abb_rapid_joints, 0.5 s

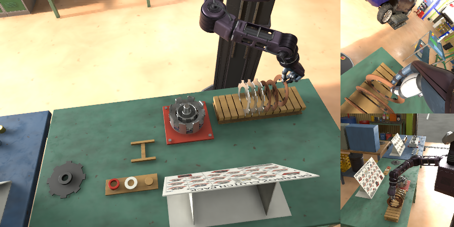R joints 78 4 -95 82 94 -58 -35, 417 152 174, 5 -15 -99, -31 94 -15, 0, tips 12 33 104, 20 44 105, 4 44 105, -8 34 49, -18 33 44. Torso joints 802. Base. Camera 1153 -117 912, -56 -17 -81, -20 98 -6
MoveAbsJ [77.9,4.4,-95.2,82.3,94.2,-58.4,-34.5], vmax, fine, tool0;
g_MoveTo 0.0;
Set_thumb [12.1,33.0,104.4];
Set_index [20.5,43.5,105.0];
Set_middle [4.0,43.6,105.1];
Set_ring [-7.9,33.7,49.3];
Set_little [-17.8,33.2,44.4];
Set_torso [802.2];
Set_base [0.0,0.0,0.0];

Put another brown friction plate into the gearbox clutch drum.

MoveAbsJ [91.3,5.4,-87.2,86.2,104.5,-68.7,-29.6], vmax, fine, tool0;
Set_thumb [15.1,53.0,95.4];
Set_index [18.0,34.7,101.3];
Set_middle [4.1,35.0,100.5];
Set_ring [-8.9,34.7,47.3];
Set_little [-17.8,34.2,43.4];
Set_torso [798.2];
Set_base [0.1,-0.1,0.0];
